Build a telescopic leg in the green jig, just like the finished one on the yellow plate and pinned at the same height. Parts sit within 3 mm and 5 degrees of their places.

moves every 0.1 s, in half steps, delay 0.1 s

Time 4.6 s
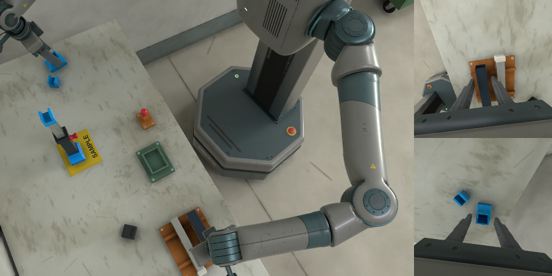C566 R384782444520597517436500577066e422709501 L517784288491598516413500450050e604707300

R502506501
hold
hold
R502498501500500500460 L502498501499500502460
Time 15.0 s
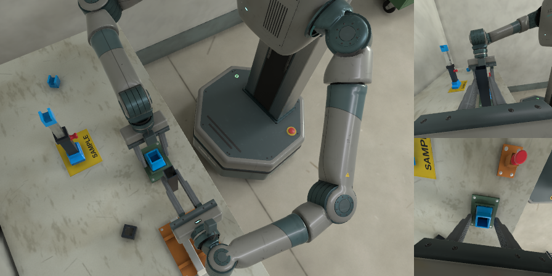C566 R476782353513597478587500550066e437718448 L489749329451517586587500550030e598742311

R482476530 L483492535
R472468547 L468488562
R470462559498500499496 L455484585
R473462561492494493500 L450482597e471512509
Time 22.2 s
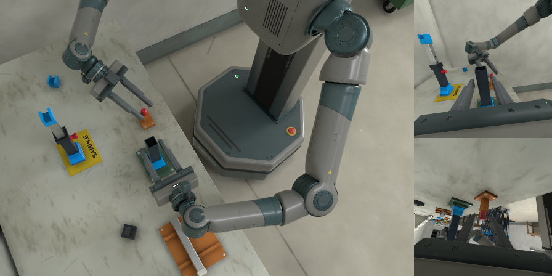C566 R468774389575550457550500587044e432743503 L474760355451518585587500549050e590752317

R500502500500498500460 L510494488
R502500501500500500464 L518492473
R502500501 L526490454
L533490441497500497500e513474482
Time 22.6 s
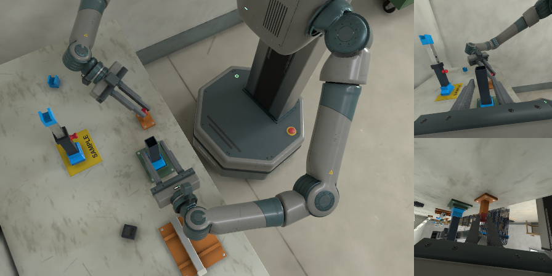C566 R468776389575550457550500587017e433743503 L476759352451518585587500549050e591750316

L532494438488500492500
R500496503 L529500445478500486500
R500482503 L522508453469500481500
R500464503 L520514459463500479500
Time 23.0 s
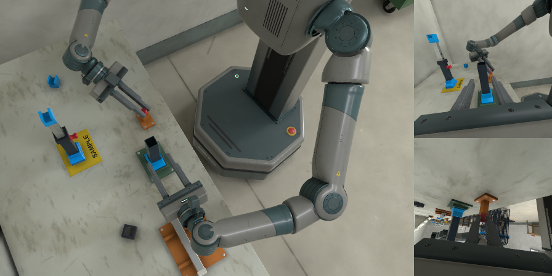C566 R468775389575550457550500587017e432743503 L481759341452528583587500550050e594743312

R500440503 L518514460460500479500
R502426501500498503500 L518514460460500479500
R506434500499494510500 L518514458460500476500
R511450499499488520500e480454475 L518514455460500476503e484442481
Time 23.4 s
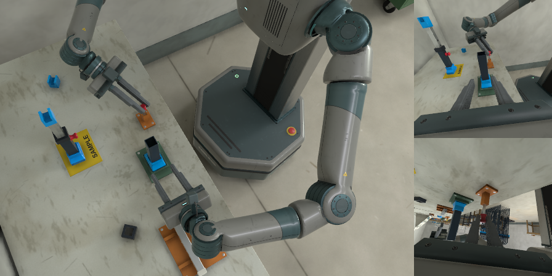C566 R468765389575551457550500587017e430738502 L484762333458553574587500550050e594733307

R517476496499484531500 L518514455461500477500e483444483
R518492494500482537500 L519514453461500477496
R519502493500480540500 L519512453461500477500
R518504492500480540500 L519510453461500477500
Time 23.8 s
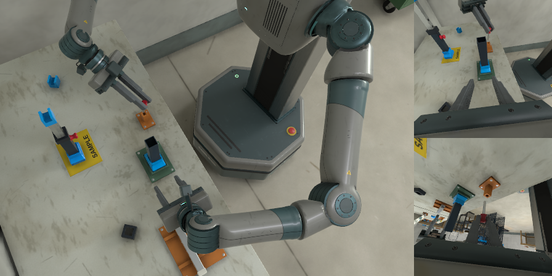C566 R470761388568564464540509591017e427730496 L487765324467574558587499550048e592723305

R518502492500478543500 L519510453460500479500
R518502492500480543500 L521508455460500479500
R515502492500480543500 L519508453461500477500
R516502490499480541500 L519508453461500477500
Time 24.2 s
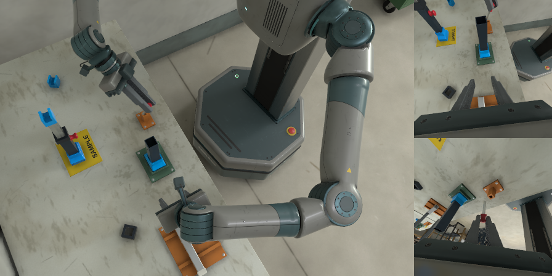C566 R474762386553580472524517595017e425723487 L491767316478590538587500550048e589717303

R513500491499480541500 L519508453460500476500
R513500491499480541500 L521506452460500476500
R515500492500480540500 L521506452461500477500
R515500492502480541500 L519504450461500477500e466470502
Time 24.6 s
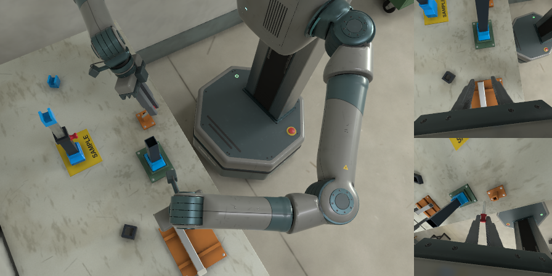C566 R476763384534591477507522597017e425717477 L494769307492599515587499550048e584711303

R515498489502480541500 L518504452460500479500
R515498489499480541500 L518502452461500477500
R513498491499480541500 L521500452461500477500
R513496491499480541500 L519500453463500479500
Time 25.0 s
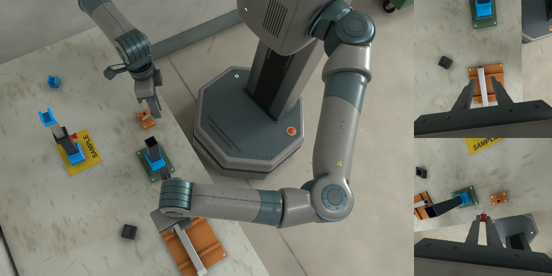C566 R478763382515597481491521597017e427712468 L497770298504600494587500550048e580708304

R513494488500478543500 L517508462466500481500
R515494486502478541500 L513516469473500485500
R513494488500480540500 L509522484482502490500
R513494488500480540500 L505524494
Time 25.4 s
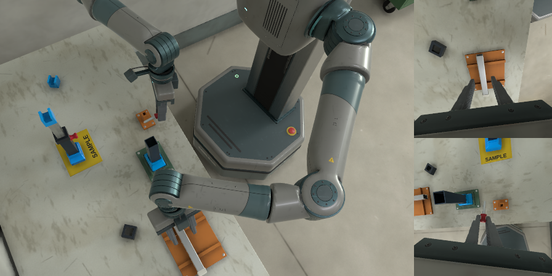C566 R481762380489598481471515594017e432704453 L500772290516595473587500550048e574707305

R513494488499480541500 L503516500
R513490488499480541500e539448431
R513492491498482536500e535436441
R509492492501486530500e533442449
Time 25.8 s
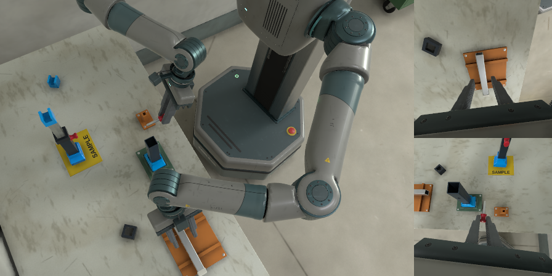C566 R483762377470593478458507591017e436699444 L500775289517594470587500550048e574708305

R508494497500490521500e526460464
R504496498501492514500e518472476
R503496500499496507500e510480488
hold
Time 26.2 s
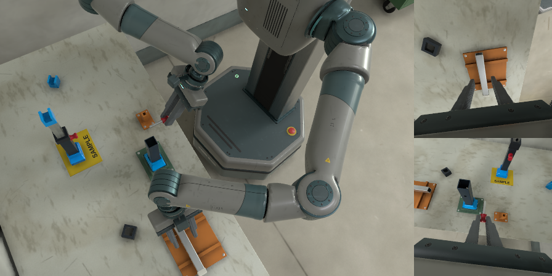C566 R484761376457587476450500587017e442688435 L500775289517594470587500550048e574707305

L502500504
hold
hold
hold
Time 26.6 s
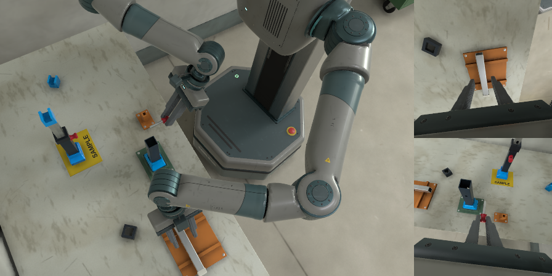C566 R484761376457587475450500587017e442688435 L500775289517594470587500550048e574708305

hold
R499498504
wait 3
L500512506
L499526507
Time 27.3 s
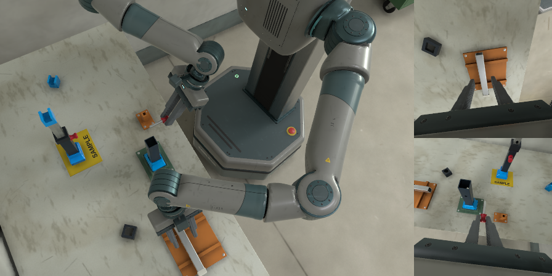C566 R484761376457587475450500587017e442688435 L500776290517594470587500550048e574708305

L499542507
L499548507
L500544506
L500534506499500502500
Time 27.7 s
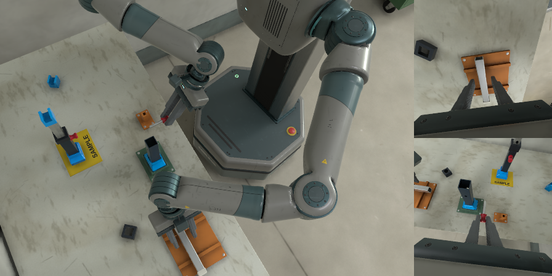C566 R484761376457587475450500587017e442688435 L500784290518594471587499550048e573712306

L499518504
hold
L499500502
hold
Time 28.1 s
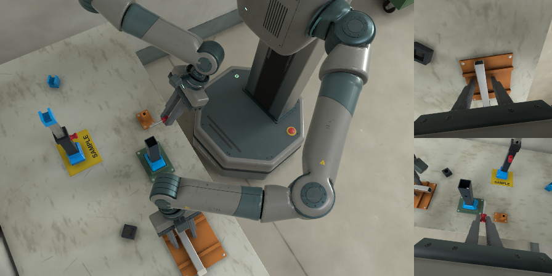C566 R484761376457587475450500587017e442688435 L500787291517594470587500550048e573714306

L500498503500500500460
L500498503500500500460
L500498503500500500466
hold
